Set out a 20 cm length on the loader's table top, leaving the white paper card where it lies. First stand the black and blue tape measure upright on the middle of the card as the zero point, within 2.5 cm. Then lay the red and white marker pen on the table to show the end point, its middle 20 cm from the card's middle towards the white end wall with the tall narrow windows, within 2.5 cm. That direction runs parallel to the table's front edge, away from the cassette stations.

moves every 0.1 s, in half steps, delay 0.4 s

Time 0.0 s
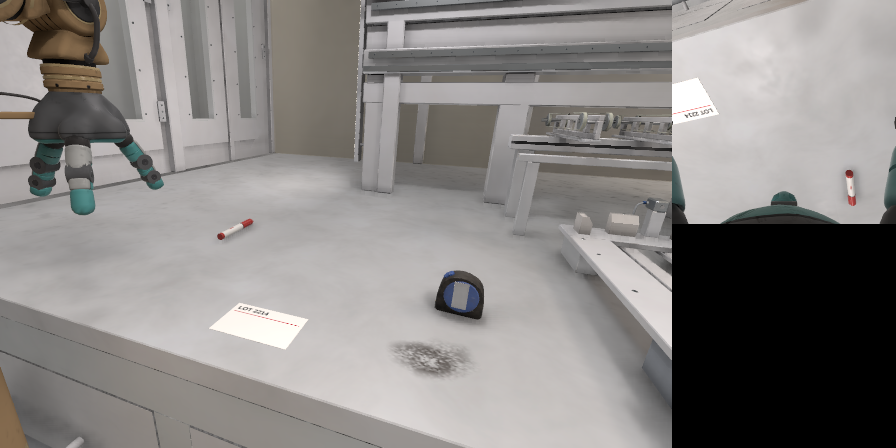C519 R419529361500600500457500590133t500420620i569540620m431540620e397420275

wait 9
R503500500
R519502501500502500500t500504500i497498500m503498500
R540506507500504500500t500507500i494497500m506497500
R566512511500510500500t500510500i492495500m508495500
R585516512500514500500t500510499i491495499m509495499
R596518510500520500500t500511499i491495499m509495499
R601518511500526500500t500511499i491495499m509495499
R604518514500528497500t500511500i491495500m509495500
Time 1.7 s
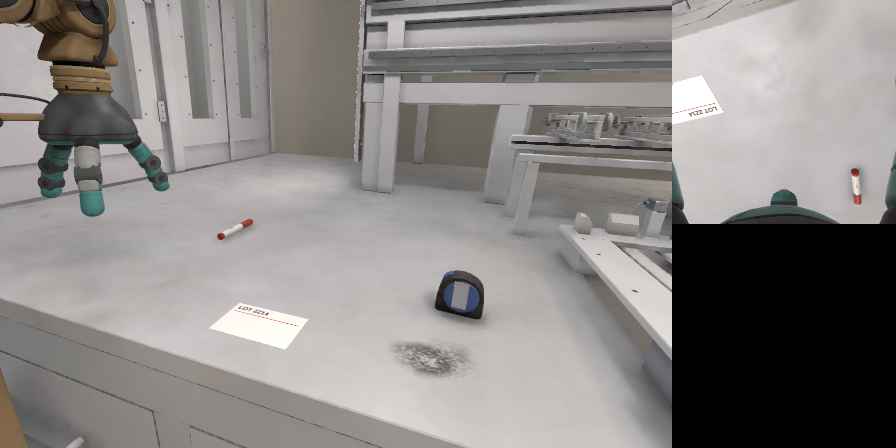C519 R424530362500600500459500591129t500425620i565537620m435537620e399421279

R603518515500526497500t500511500i490495500m509495500
R603518515500526497500t500511500i490494500m510494500
R604518514500528497500t500505500i496498500m504498500
R604520514500528500500t500505500i496498500m504498500
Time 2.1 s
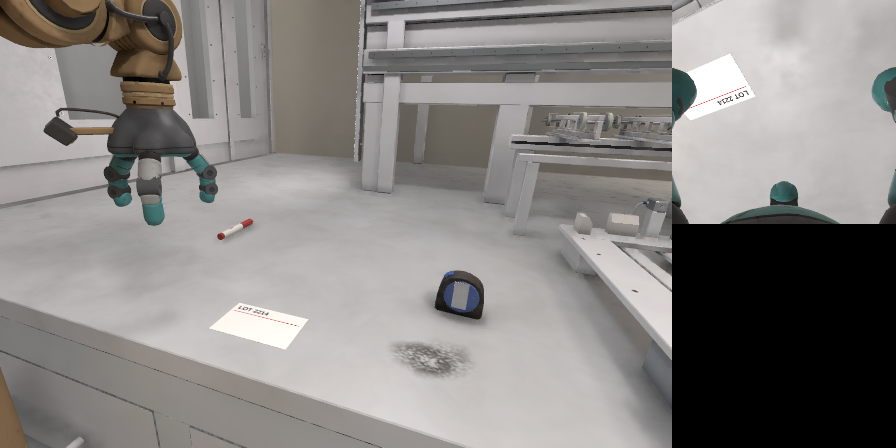C519 R442534364499600500471499596107t500437619i555532620m445532620e404422287

R601520514500526500500t500502500i497498500m503498500
R601520514500526497500t500510499i487493498m513493498
R601518514500526497500t500501500i498499500m502499500
R601518514501526498500
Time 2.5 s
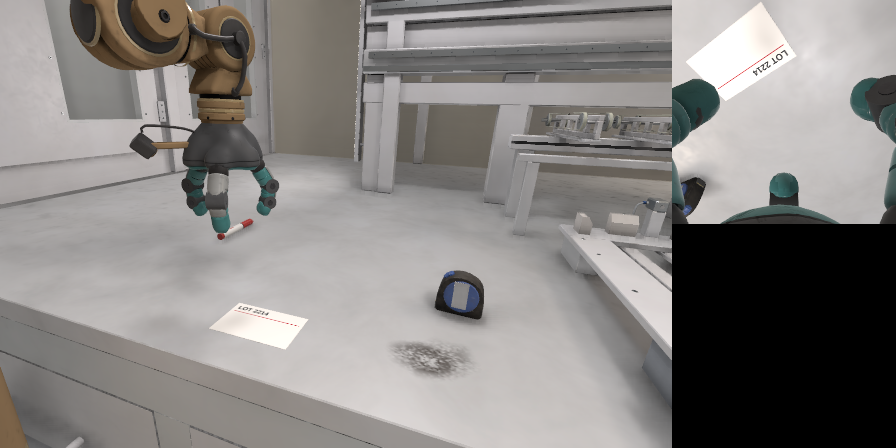C519 R464538367500600500491500600084t500449619i546526620m454526620e414426297

R601518514501528498500
R603518515500528500500m498501500
R603518515500526500500
R603518515501526498500
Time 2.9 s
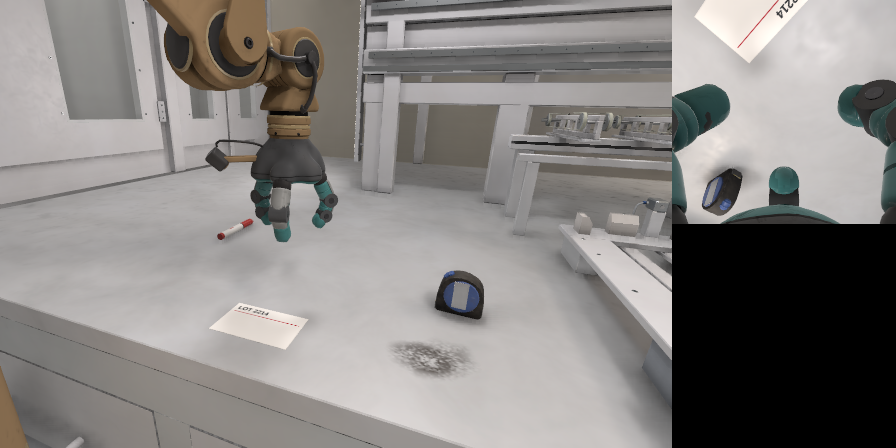C519 R489543370499600500513500599071t500454619i540523619m460523619e430435307

R602516512500526497500
R602516512500520497500
R598518514501514498500
R588518512501508498500
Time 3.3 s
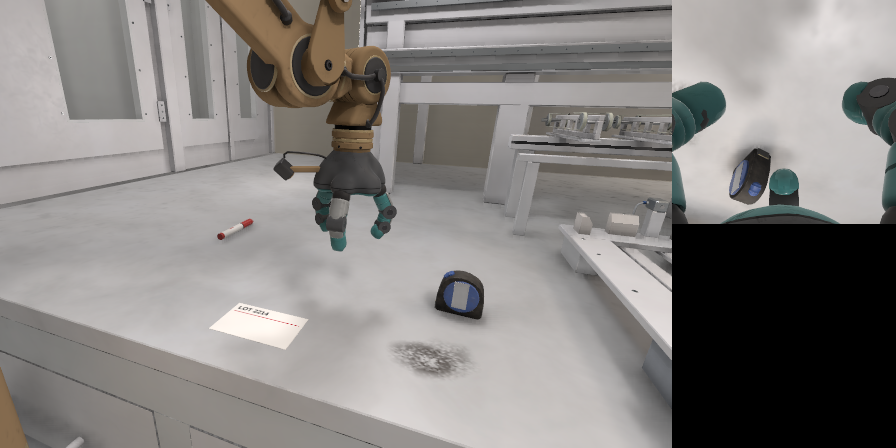C519 R508546373499600500530500595077t500451619i542524620m458524619e440442311

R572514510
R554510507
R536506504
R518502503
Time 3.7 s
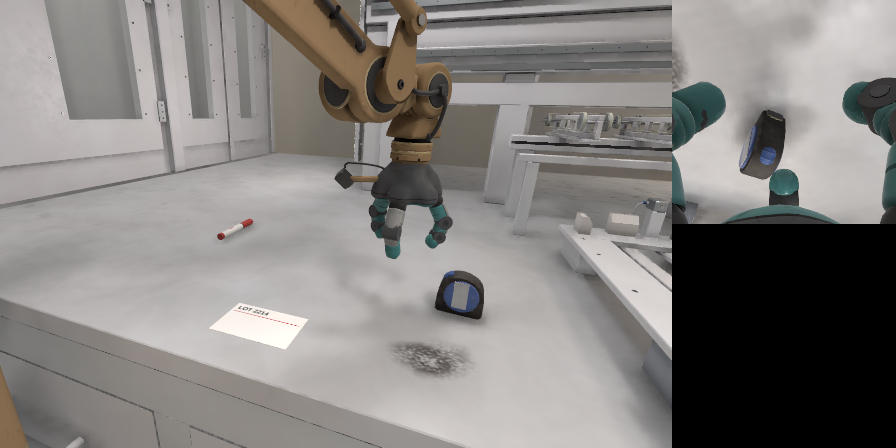C519 R533551376499600500545500589077t500451619i542524620m458525619e455459317

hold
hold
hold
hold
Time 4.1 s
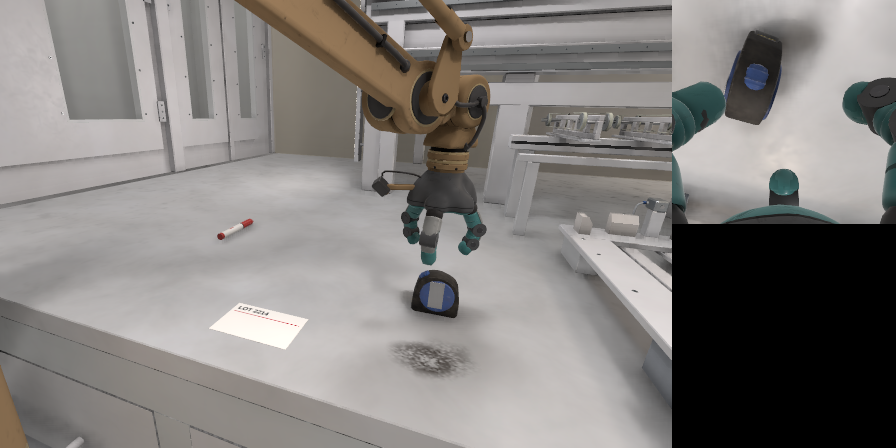C519 R543553378499600500546500589077t500451619i542524620m458525619e460466318

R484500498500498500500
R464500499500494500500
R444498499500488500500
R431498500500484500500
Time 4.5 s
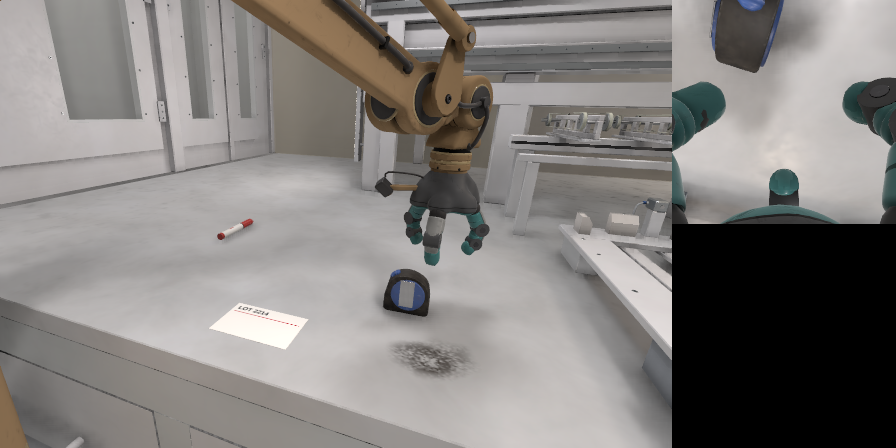C519 R544553378500600500545500589077t500451619i542524620m458525619e460466318

R430498498500482500500
R438496497499484502500
R454498499499490502500
R468500499
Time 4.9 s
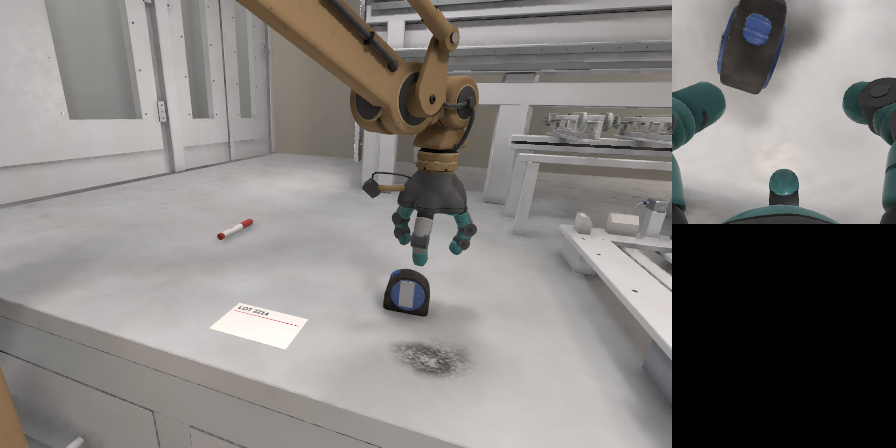C519 R537553378500600500541500591077t500451619i542524620m458525619e457461317

R483500500500498500500
R493498500
hold
hold
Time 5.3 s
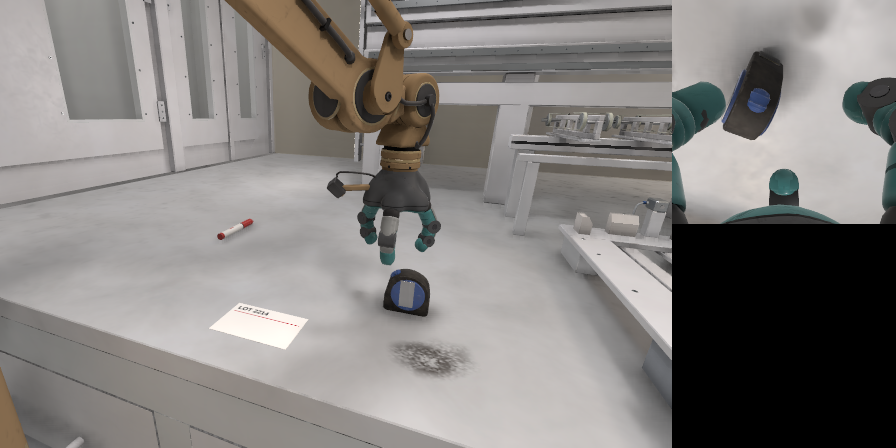C519 R524553377500600500531500595077t500451619i542524620m458525619e450453316

R511512495
R523528492
R535548489
R539562487500498500500
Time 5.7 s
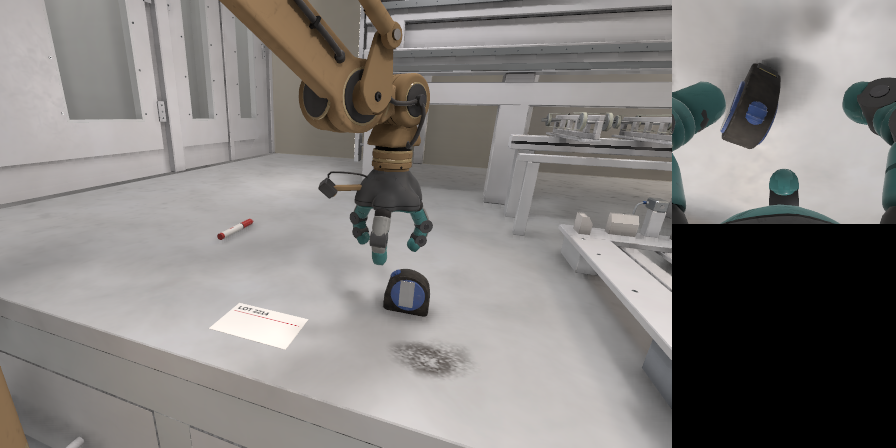C519 R522553377500600500530500595077t500451619i542524620m458525619e449452316

R534564487
R523558492
R511546495
R504532498
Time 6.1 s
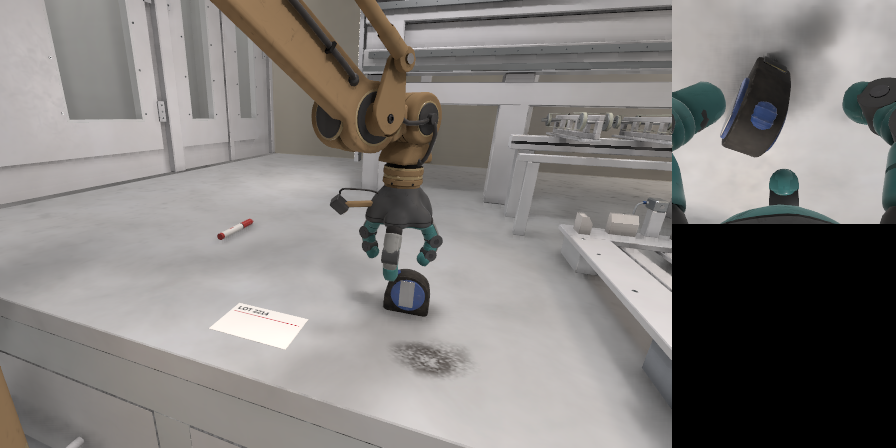C519 R527561376500600500530500595077t500451619i542524620m458525619e453456317

R501516498
hold
hold
Rt500501500i498499500m501499500
